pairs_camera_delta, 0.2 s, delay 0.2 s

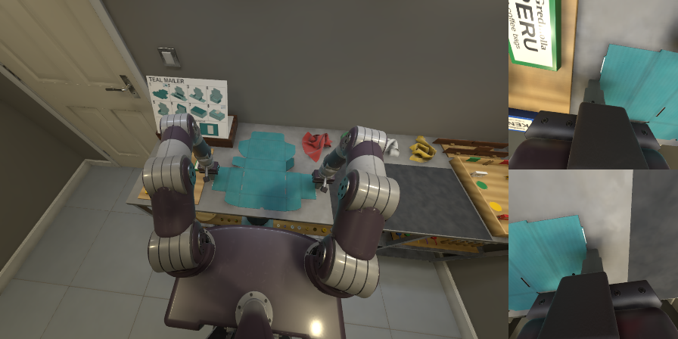R 335 87 935, 1 52 85, 100 8 -6, 0. L -228 41 964, 0 53 85, 100 8 -5, 0. Base. Head 6 58. Camera 855, 0 -53 -85

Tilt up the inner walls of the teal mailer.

R: position x=-5 y=-13 z=-20 rotation rx=+0.5 ry=-5.5 rz=+3.4 grip=+5 | L: position x=+6 y=-12 z=-22 rotation rx=-0.4 ry=+5.2 rz=-3.1 | base forward=+0 left=+0 turn_left=+0.0
